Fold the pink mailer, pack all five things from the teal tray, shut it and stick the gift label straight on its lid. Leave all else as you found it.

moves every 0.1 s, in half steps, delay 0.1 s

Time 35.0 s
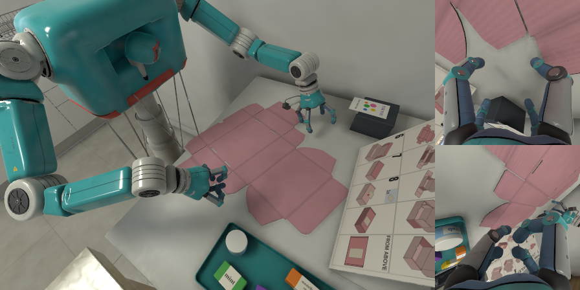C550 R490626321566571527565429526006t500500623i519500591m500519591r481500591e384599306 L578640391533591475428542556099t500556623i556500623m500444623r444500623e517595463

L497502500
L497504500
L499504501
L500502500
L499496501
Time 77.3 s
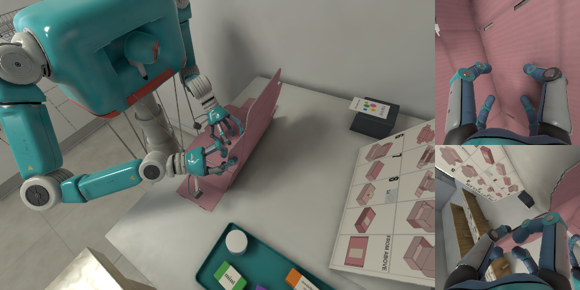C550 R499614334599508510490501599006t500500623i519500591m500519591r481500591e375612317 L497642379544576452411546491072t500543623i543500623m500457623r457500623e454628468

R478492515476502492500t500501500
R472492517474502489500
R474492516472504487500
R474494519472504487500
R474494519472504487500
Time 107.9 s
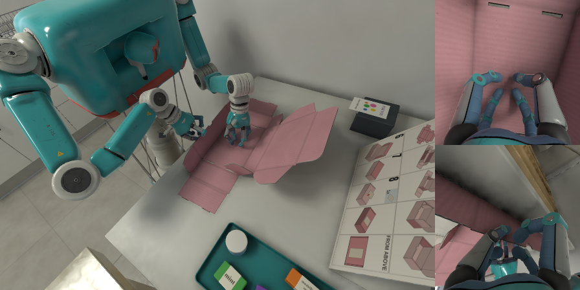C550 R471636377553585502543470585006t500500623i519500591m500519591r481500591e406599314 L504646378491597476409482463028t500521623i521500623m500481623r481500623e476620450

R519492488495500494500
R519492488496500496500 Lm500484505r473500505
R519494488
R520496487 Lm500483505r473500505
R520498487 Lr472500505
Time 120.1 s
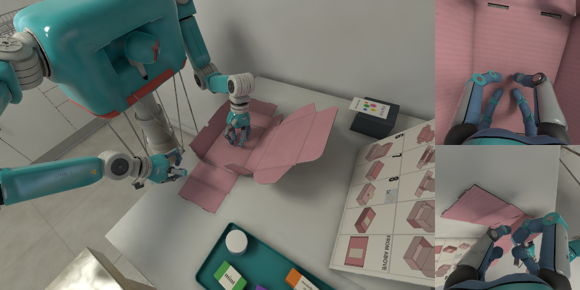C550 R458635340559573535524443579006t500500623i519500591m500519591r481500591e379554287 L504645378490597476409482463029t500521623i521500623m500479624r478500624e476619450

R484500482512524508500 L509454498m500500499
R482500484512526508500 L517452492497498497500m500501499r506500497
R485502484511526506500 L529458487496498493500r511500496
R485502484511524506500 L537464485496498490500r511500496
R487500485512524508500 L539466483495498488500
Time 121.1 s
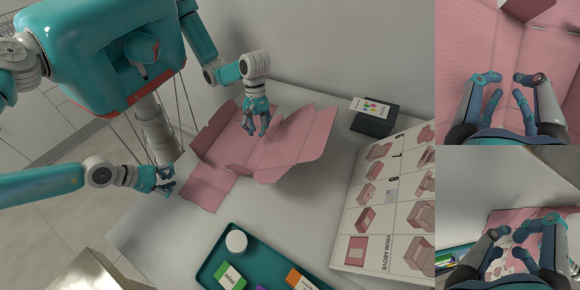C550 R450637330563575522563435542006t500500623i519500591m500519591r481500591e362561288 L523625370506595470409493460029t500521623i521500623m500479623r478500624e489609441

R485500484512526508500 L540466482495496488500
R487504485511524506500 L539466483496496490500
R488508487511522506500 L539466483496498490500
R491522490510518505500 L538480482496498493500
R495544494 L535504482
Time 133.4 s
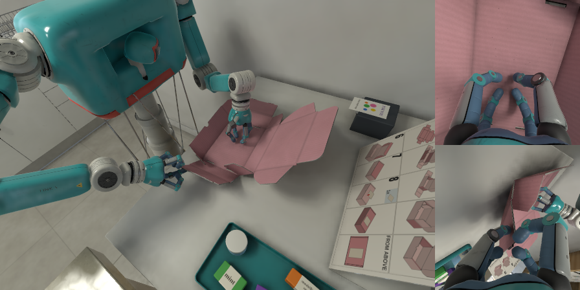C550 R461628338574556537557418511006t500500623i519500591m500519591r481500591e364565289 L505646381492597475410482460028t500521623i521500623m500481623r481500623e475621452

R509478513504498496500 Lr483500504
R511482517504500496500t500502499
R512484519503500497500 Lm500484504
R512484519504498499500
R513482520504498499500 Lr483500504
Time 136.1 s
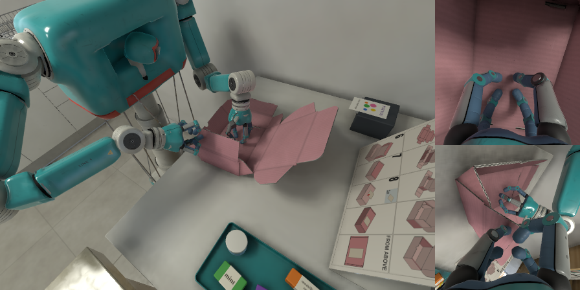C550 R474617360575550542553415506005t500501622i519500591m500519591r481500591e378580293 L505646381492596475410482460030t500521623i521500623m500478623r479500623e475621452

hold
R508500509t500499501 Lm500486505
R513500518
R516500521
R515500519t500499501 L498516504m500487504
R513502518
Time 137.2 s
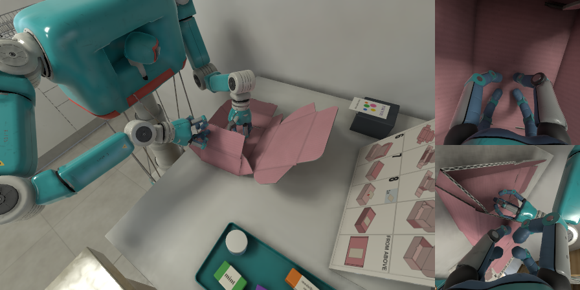C550 R479619368575550542553415506006t500500623i519500591m500519591r481500591e385587297 L505645381492596475410482460030t500521623i521500623m500478624r478500624e475621452

Lm500488503
hold
hold
R492494488
R486490475
R483488470t500498501
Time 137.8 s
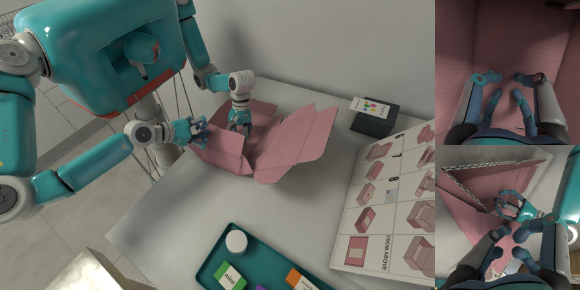C550 R478619366575550542553415506005t500501623i519500591m500519591r481500591e384587297 L505645381492596475410482460030t500521623i521500623m500478624r478500624e475621452

R481488471
R480494469 Lm500489502r485500503
R479498465
R479498462
R480498464 L498514504
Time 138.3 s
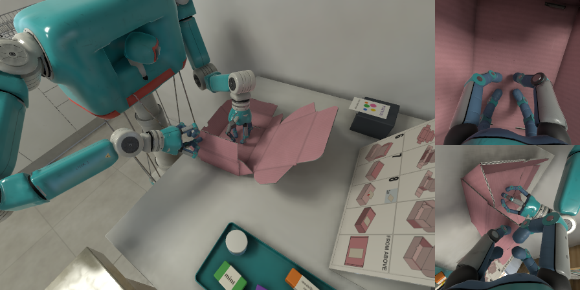C550 R472618356575550542553415506006t500500623i519500591m500519591r481500591e374577292 L505646381492596475410482460030t500521623i521500623m500478623r478500623e475621452

R480504467 Lm500490503
R482508468 L498514504r486500504
R482510468
R482510468
R481514471t500501500
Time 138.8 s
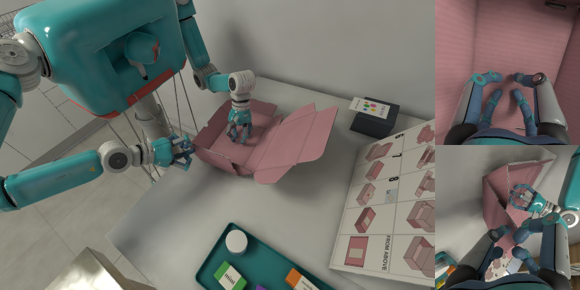C550 R466620347575550542553415506007t500499624i519500591m500519591r481500591e368570289 L505646381492596475410482460030t500521623i521500623m500478623r478500623e475621452

R483516472 Lm500491503
R481516474t500501499
R481518474
R483520478 Lr487500504
R484520479 Lr487500505
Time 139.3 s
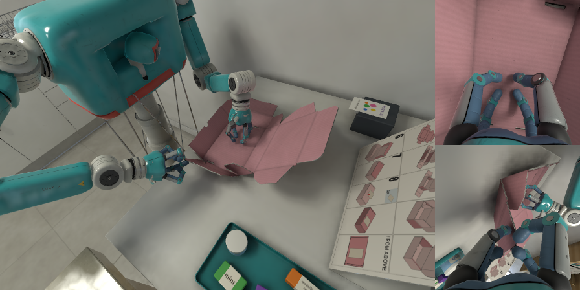C550 R461626340575550542553415506006t500500623i519500591m500519591r481500591e364565289 L505646381492596475410482460030t500521623i521500623m500478623r478500623e475621452

R485522481 Lm500492503
R488520484
R492512491 Lm500492503
R496504496
Lm500493503r487500504
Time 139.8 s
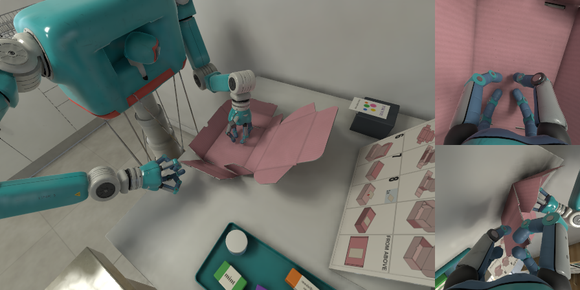C550 R458630337575550542553415506006t500500623i519500591m500519591r481500591e363565289 L505646381492596475410482461031t500521623i521500623m500478623r478500624e475621451

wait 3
R503496500
Lm500494502r488500504
hold
R500496500
hold
hold
R490474495 L498484504495506494500m500495502
R481450491 L500456506489514488500i501500500
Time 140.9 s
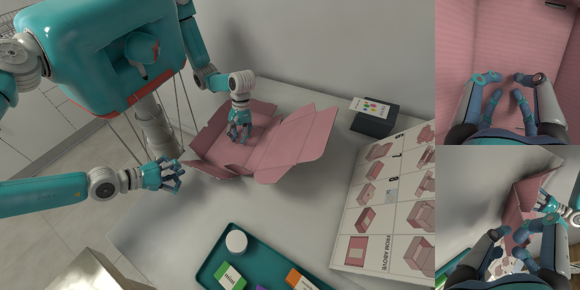C550 R459630337575550542553415506006t500500623i519500591m500519591r481500591e363564289 L505645381492596475410482460030t500521623i521500623m500478624r478500624e475621451

R478442493500500503500 L504448507487520485500m500501499r495500500
R483450499500502506500 L508462512491522487500m500504498r507500497
R498460507497504511500 L512476513494524487500r509500496
R511470517495506518500 L513482515496524487500t500501500i501500500r508500497
R516474523493508522500 L512484516496526487500
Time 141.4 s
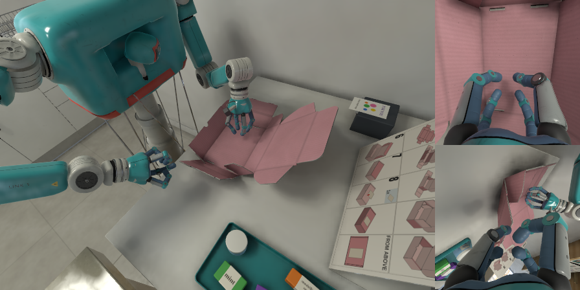C550 R455617336573556540559419506006t500500623i519500591m500519591r481500591e361551287 L508636384499595468402492481031t500521623i522500623m500477624r475500624e479621457

R517474525493508522500 L513484515495528488500
R516472523492508521500e547482495 L513486518495526488500
R517470525493508520500e550478495 L513486518495524488500t500501500i501500500m500499500r499500500
R517470528493508522500e557482497 L513486518496526487500r499500500
R517470530492508524500 L513484518495526486500t500501500
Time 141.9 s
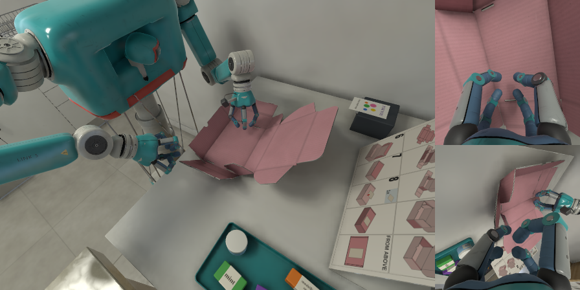C550 R459612342564570532573431506006t500500623i519500591m500519591r481500591e370547286 L511633388501593464400502503032t500522623i522500623m500477623r477500623e483621462

R524476529493508522500 L512486516496526487500
R534480531493508522500 L513484515495524488500t500501500i501500500
R540484532493506522500 L515484516495526488500
R544484530493506522500 L516484518496526487500t500501500m500499500r499500500
R545484532493508520500 L515484516496526487500i501500500
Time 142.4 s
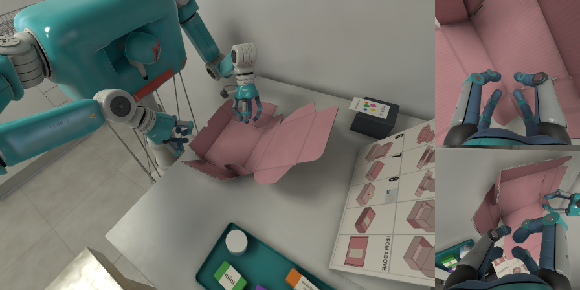C550 R468606350547585522587451504006t500500623i519500591m500519591r481500591e396543289 L516629392503591459406516529034t500524623i524500623m500476623r476500623e490619470

R545486532493508520500 L513484518496524487500t500501500
R545486532493508522500 L513482518496526487500
R545486532493508522500e582476545 L513484518495526488500i501500500m500499500r499500500
R545486532493508520500 L513484518495526488500e519490529
R540486529493506520500 L512484516495522488500
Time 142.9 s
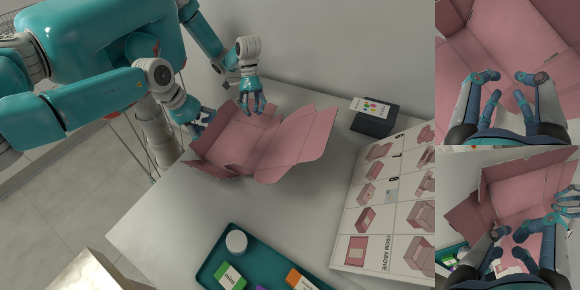C550 R481604358530594513595470500006t500500623i519500591m500519591r481500591e419538300 L520626397503589455418528550036t500525623i525500623m500475624r475500623e496618477

R525488518 L507488510498514491500
R507494507498502504500
hold
hold
hold
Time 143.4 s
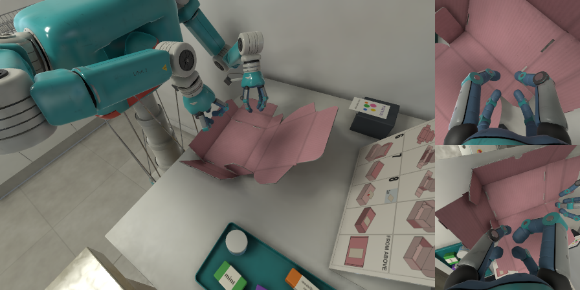C550 R485602361523597510597477498006t500500623i519500591m500519591r481500591e424536304 L521625398504588453424533556037t500525623i525500623m500475624r475500623e497616479

hold
R497498500
R496498501
hold
hold
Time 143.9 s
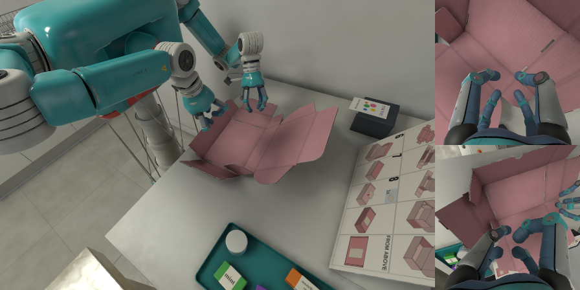C550 R485602361523597510597477498006t500500623i519500591m500519591r481500591e424536304 L521625398503588453424533556037t500525623i525500623m500475624r475500623e497616479

hold
Rt500496502i501500503m500501503r499500503
Rt500479507i508500518m500508518r492500518
Rt500457507i529500531m500529531r471500531
Rt500443502i543500529m500543529r457500529
Rt500450495i546500515m500546515r455500515
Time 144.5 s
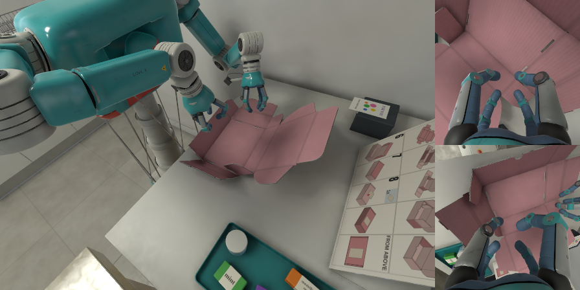C550 R485602361523597510597477498066t500462631i542500620m500542621r458500620e424536304 L521625398503588453424533556037t500525623i525500623m500475624r475500623e497616479

Rt500465492i530500503r470500503
Ri515500498r485500498
Ri505500499m500505499r494500499
hold
R504510504t500509500i492500500m500492500r509500500
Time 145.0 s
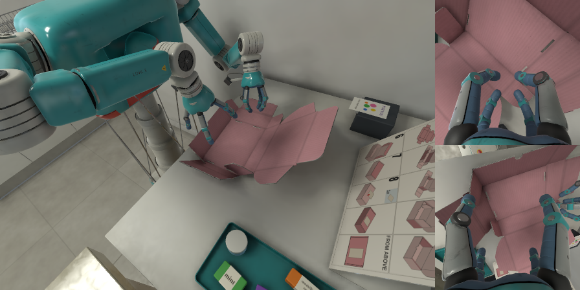C550 R485602361523597510597477498126t500428623i572500623m500572623r428500623e424536304 L521625398503588453424533556037t500525623i525500623m500475624r475500623e497616479

R514534512t500508500i489500500m500489500r512500500
R520550516t500513500i489500500m500489500r511500500
R520556516t500509499i490500499m500490499r510500499
R519556518500500497500t500508500i489500500m500489500r511500500
R519554518t500505500i489500500m500489500r511500500
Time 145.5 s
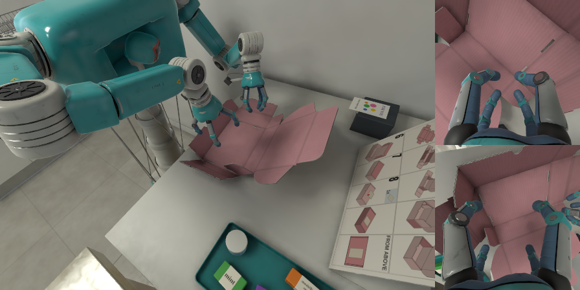C550 R490616365524597511597476498100t500443623i556500623m500556623r444500623e429546308 L521625398503588453424533556037t500525623i525500623m500475624r475500623e497616479

R519554518t500505500i488500500m500488500r512500500
R519554518t500506500i489500500m500489500r512500500
R513552515t500507500i489500500m500489500r512500500
R507550507t500508500i488500500m500488500r512500500
R501548501t500509500i488500500m500488500r512500500e504528510
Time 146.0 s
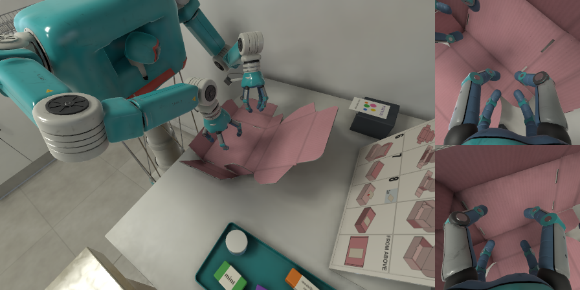C550 R494631369524596511597476498075t500452623i541500623m500540623r461500623e434556314 L521625398503588453424533556037t500525623i525500623m500475624r475500623e497616479

R499548499t500509500i488500500m500488500r512500500e502526509
R499548499t500512500i487500500m500487500r512500500
R497546500t500512500i488500500m500488500r511500500
R499532501t500512500i494500500m500494500r506500500
R499514501t500512500i495500500m500495500r505500500
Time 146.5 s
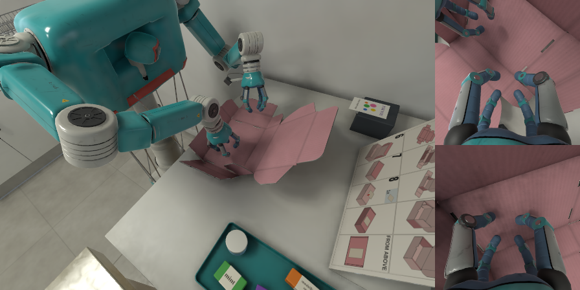C550 R494644369524596511597476498043t500468623i524500624m500524624r476500623e434564316 L521625398503588453424533556037t500525623i525500623m500475624r475500623e497616479

Rt500504499i495500498m500495498r505500498
Rt500510496i481500492m500481492r518500492
Rt500518491i471500483m500471483r529500483
R499500501t500503501i503500501m500503501r497500501
R499506501t500498504r488500506
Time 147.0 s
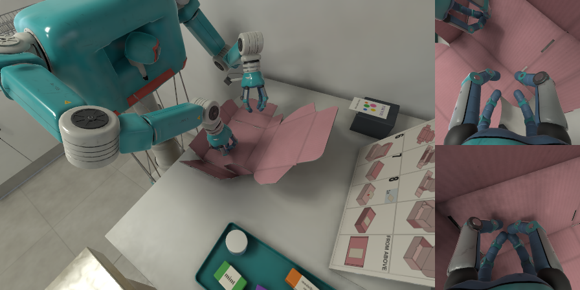C550 R494645369524596510597476498009t500485618i506500616m500507616r494500615e434564316 L521625398503588453424533556037t500525623i525500623m500475624r475500623e497616479

R499510501t500493505i515500507
R500510500
R500512500t500496502
R500512500t500495503m500501501
R500514500t500494504r498500501
Rt500493504r497500501
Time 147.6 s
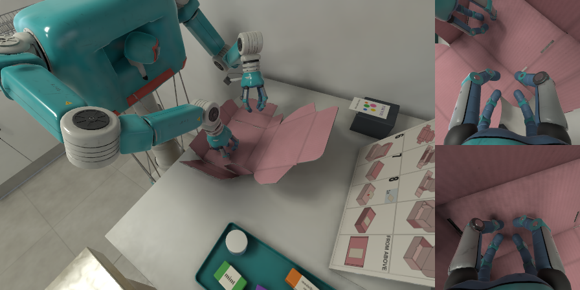C550 R494646369524597510597476498025t500483621i521500623m500521623r480500622e434565316 L521624398504588453424533556037t500525623i525500623m500475624r475500623e497616479

Rt500492504
Rt500490504
Rt500489505r496500501
hold
Rt500488506r496500502
Rt500487506r496500502
Rt500486506
Rt500485505
Rt500485505 L506498500500504500500
Rt500484505r497500501 L511500501501508499500e503498497
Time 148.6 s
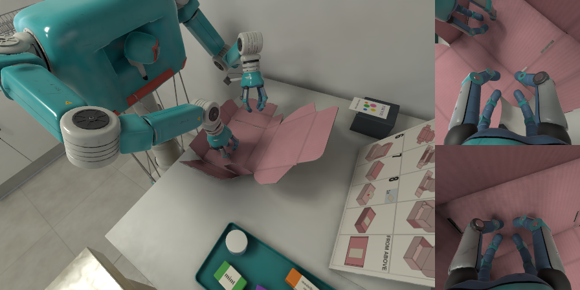C550 R494646369524597510597476498026t500482622i521500623m500521623r479500623e434565316 L521624398504588453424533556037t500525623i525500623m500475624r475500623e497616479

Rt500483505 L518502502502512496500e503498494
L524504502503518494500e504498496
Rt500483505 L531506507503524494500e506496495
R497514500t500483506 L535506509502530493500e506494495
Rt500483505 L536508510500534492500e509494495
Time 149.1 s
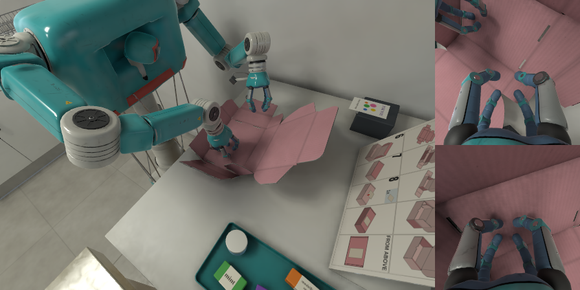C550 R494646369524596510597476498027t500481622i521500623m500521623r478500624e434565317 L527626399499589455436534569037t500525623i525500623m500475624r475500623e498615478

R497516500r499500500 L541508512499538490500e510494493
Rt500483505r501500500 L542508513498542491500e510494491
L542508513495544491500e510492491
L540508515492544491500e512492492
Rr501500499 L539506513491546490500e512492492
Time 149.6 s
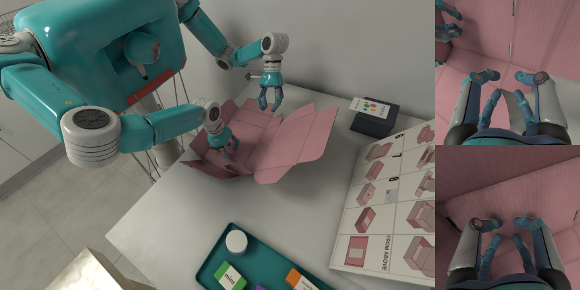C550 R494646369524596510597476498028t500480622i521500623m500521623r477500624e434565317 L537629402490589455466540585037t500525623i525500623m500475624r475500623e500614476

L536506513488546490500e510492491
L533506513483544491500e509492492
L531504513482542489500e507492493
L526504514481538488500e507492493
L521502511479536489500e507494493
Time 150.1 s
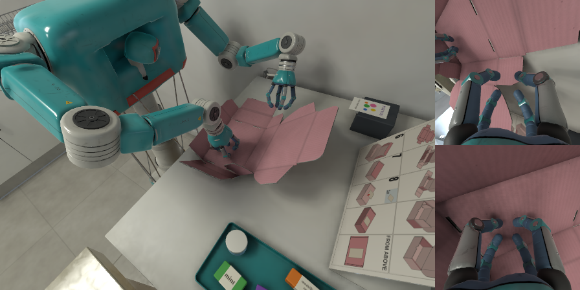C550 R494646369524596510597476498028t500480622i521500623m500521623r478500623e434565317 L547631406477583449510554583037t500525623i525500623m500475624r475500623e504611474

L518502508481532491500e509494495
L517500506482526492500e509494495
L514500506485520492500e504496496
L510500505489516494500e503498497
L506498503492512494500e503498497
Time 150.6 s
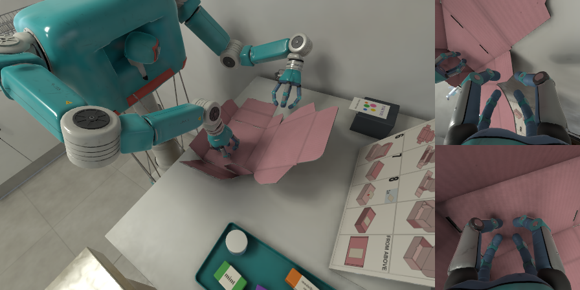C550 R494646369524596510597476498028t500480622i521500623m500521623r478500623e434565317 L551632408470576442532565569037t500525623i525500623m500475624r475500623e505610472

L504496502494506497500
hold
L500498500
hold
Rt500483506
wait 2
L501498499
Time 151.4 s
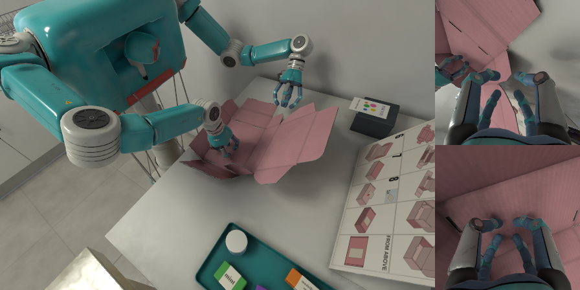C550 R494645369524596510597476498028t500480623i521500623m500521623r478500623e434565317 L551632408469574441538567564037t500525623i525500623m500475624r475500623e506609472

Rt500483505
R494516500 L501498499
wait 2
L500498500
L501504501499502501500t500501500i501500500
L503514503
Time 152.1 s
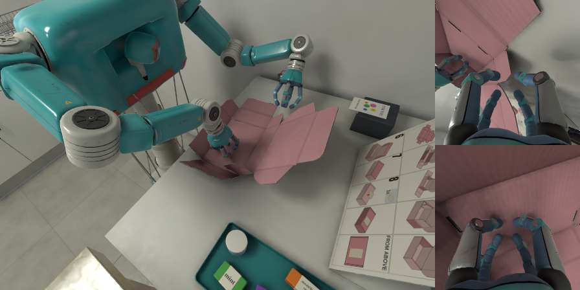C550 R494645369524596510597476498028t500480623i521500623m500521623r478500623e434565316 L552632408469574441538567564037t500525623i525500623m500475624r475500623e506609472

Rt500483504 L503520503496502501500m500499500r499500500
L503524503496504501500
L503524503496504501500t500501500i501500500
L503522503497502503500r499500500
L496518498497502503500t500499500i499500500r501500500
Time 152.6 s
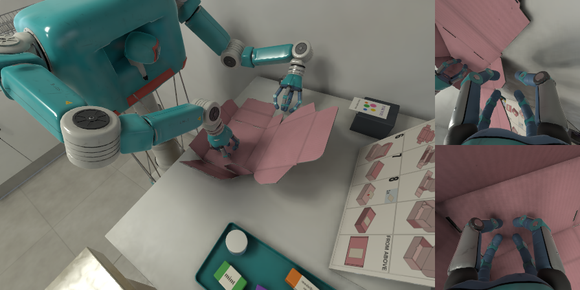C550 R494646369524596511597476498028t500480622i521500623m500521623r478500623e434565316 L552638409466572440539570561039t500526623i526500623m500474624r474500623e506609472

L488510487496502501500t500499500i499500500r501500500
R494516500 L481508479496504501500t500498499i497500499m500504498r504500499
L481506477t500495498i492500497m500510496r509500497
L483504478499502501500t500498500i498500500m500503499r503500499
L483504478499504501500t500495499i493500498m500507498r507500498
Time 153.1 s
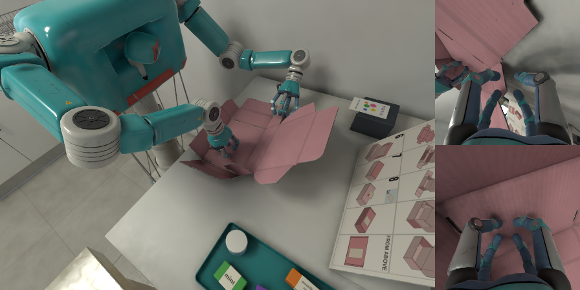C550 R494646369524596511597476498028t500480622i521500623m500521623r478500623e434565316 L549642405463569438539572557034t500524622i524500622m500477622r477500622e504611471

L487504482t500492497i489500496m500511496r511500495
L493500493499500501500t500502501i503500502m500496502r496500502
Rt500483506 Li506500503
Lm500490504
Li504500501m500495501
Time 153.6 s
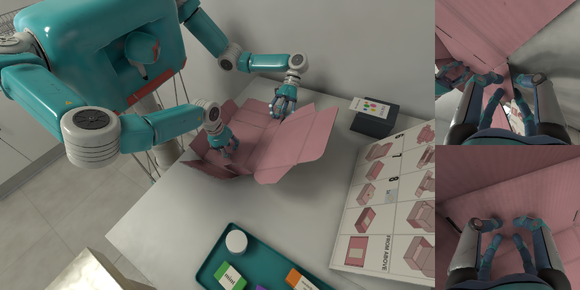C550 R494646369524596510597476498028t500480622i521500623m500521623r478500623e434565316 L546643402461568438539573556028t500522622i520500622m500480622r481500622e503611469

R497516500 L497496500t500499499i497500499m500502499r503500499
L493492501501502499500t500494498i491500497m500509497r509500497
L489490502502502496500t500495500i495500500m500505500r505500500
L487490504t500497501i497500501m500503501r503500501
L486490502500500497500t500498501i498500501m500502501r502500501
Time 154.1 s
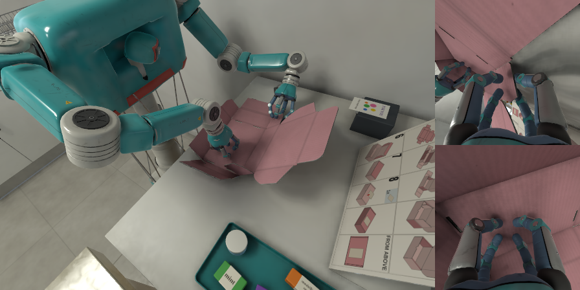C550 R494646369524596510597476498028t500480622i521500623m500521623r478500623e434565317 L544642402462569439541572556024t500519622i518500622m500482622r482500622e501613470

L486488502502500496500t500496500i496500500m500504500r504500500
Rt500483505 L486490502502498496500t500495500i495500500m500505500r501500500
L486492502504494496500t500495500i495500500m500504500
L486492502506492495500t500501500i495500500m500504500r499500500
L489490502506490495500t500500499i498500500r501500500
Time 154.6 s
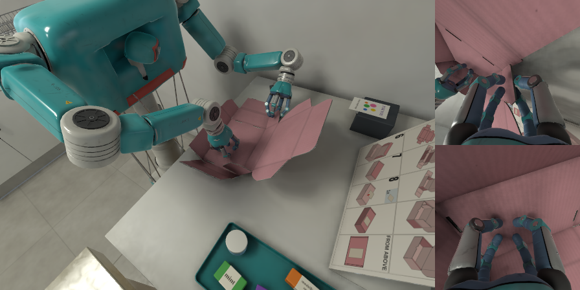C550 R494646369524596510597476498028t500480622i521500623m500521623r478500623e434565317 L541640403467572439542569559016t500515623i513500623m500486623r483500623e497616472

L489490502506490495500t500496498i495500497m500505498r507500497
L486490502505490493500t500493497i494500496m500506496r509500496
L487490501505488493500m500505497
L487492501506488495500t500496499r505500498
L487490501506490495500t500497499i496500498m500503498r505500498
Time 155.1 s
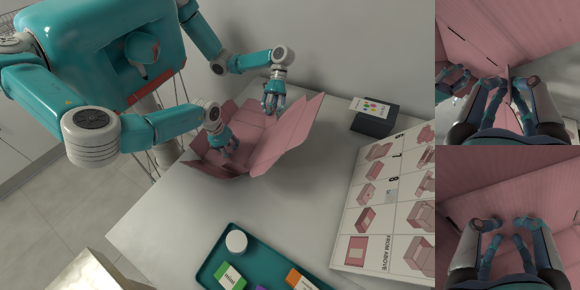C550 R494646369524596510597476498028t500480622i521500623m500521623r478500623e434565317 L538638404476577440540564566007t500512621i508500621m500491620r488500621e493619474

L487492501506488495500t500496498i494500497m500505497r506500497
L487494498504486496500i493500496m500506497r507500497e476512495
R494516500 L487494498506486497500t500496498
L486494499507488496500
L486494499507488496500
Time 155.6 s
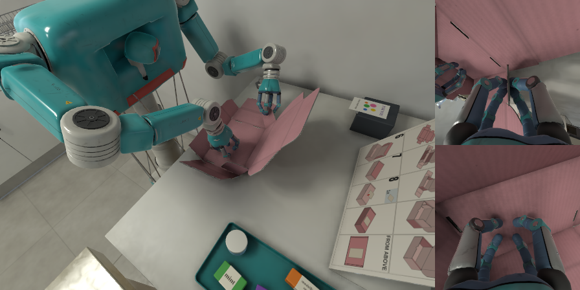C550 R494646369524596510597476498028t500480622i521500623m500521623r478500623e434565316 L534637404488581443533558575005t500511621i507500620m500492620r489500621e486622474

L484494501507486496500
L484494501506486495500t500496498i493500496
Rt500483504 L487494501504490496500t500495497i491500495m500507496r508500496
Lt500494497i489500494m500509495r510500495
Lt500493496i489500493r510500494
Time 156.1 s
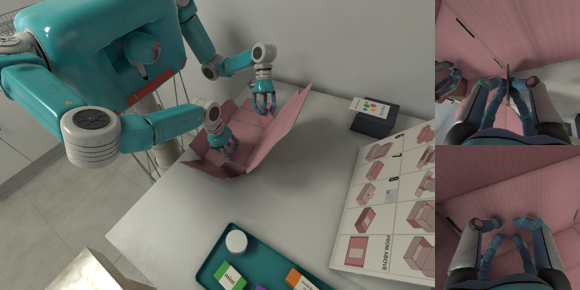C550 R494646369524596511597476498028t500480622i521500623m500521623r478500623e434565316 L531637404497584446527552581005t500510621i507500620m500492620r489500621e482623474

Rt500484505 Lt500494497
R496514498 L499496499i489500493
L496496498500496500500m500509494r510500495
R496516498 L492496497503488500500
L487496495507484499500
Rt500485505 L485498495507484499500
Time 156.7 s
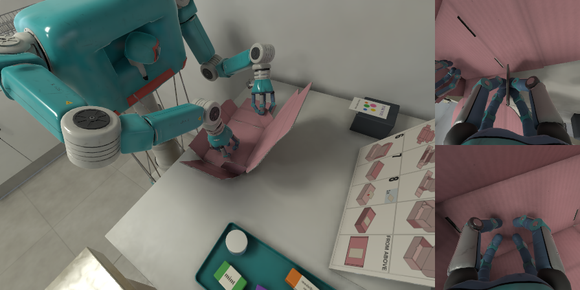C550 R494646369524596511597476498029t500479622i521500623m500521623r478500623e434565317 L530636403500585447523552582004t500510621i507500620m500493620r489500621e481624474

L485498495506482497500m500510494
L485498495506482497500
Rt500485506 L483498496507484499500r509499495
L483500496506484500500t500495497i488499492
L485500495506482500500
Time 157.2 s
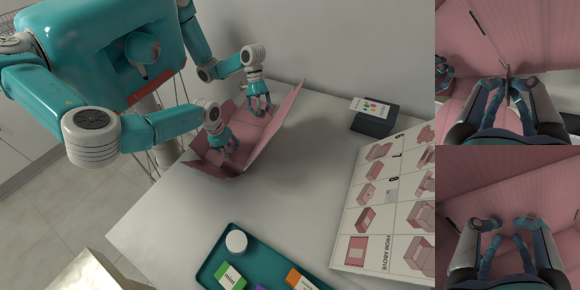C550 R494646369524596511597476498028t500480622i521500623m500521623r478500623e434565317 L527637402511588454509546589004t500510621i507500620m500493620r489500621e476625471

Rt500485505 L486500494506482500500
L489498494504482502500
R496516498 L490498492504480502500
L490498492504482502500
L488498492504482502500
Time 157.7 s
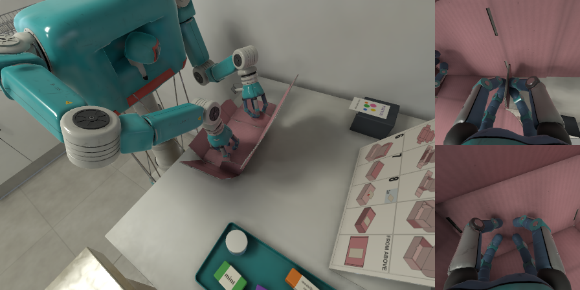C550 R494645369524596511597476498028t500480623i521500623m500521623r478500623e434565316 L524637401519590460492542590004t500510621i507500620m500493620r489500621e472626468

L488500492504482502500i488499492m501511493r509499496e478500479
L488500492504480502500
Rt500486505 L488500492504480502500
L489500494504482502500
L490500492503482503500
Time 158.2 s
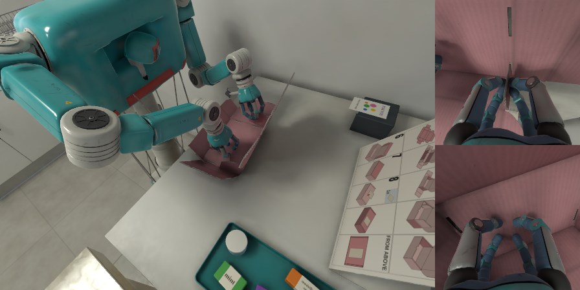C550 R494645369524596511597476498028t500480623i521500623m500521623r478500623e434565316 L522637399525591466477540589004t500510621i507500620m500493620r489500621e468626464

L490498492503482503500
L492498491503482503500
L493498490501482501500t500495498i488499492m501512492r509499496
L493500490501480501500
Rt500486504 L493500490501480501500
